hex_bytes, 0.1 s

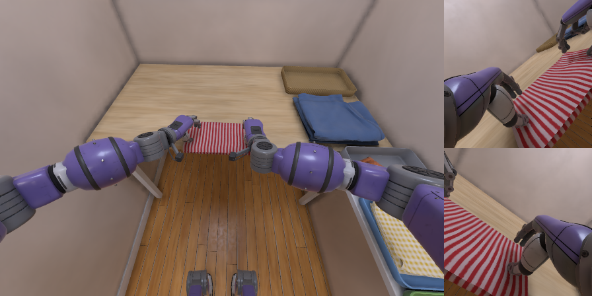R 99 484 416, 1 88 47, 1 -47 88, 45, tips 15 17 124, 24 77 125, 6 77 125, -10 41 66. L -114 484 426, 20 88 43, -37 47 -80, 45, tips 15 -17 124, 24 -77 126, 7 -77 125, -10 -40 66. Base. Head 0 54. Camera 1314, 0 81 58, 100 0 0

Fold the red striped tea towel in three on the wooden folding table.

800800800800800800631800800800800800800800800800800800800800800800800800800686800800800800800800800800800800800800800800800800800
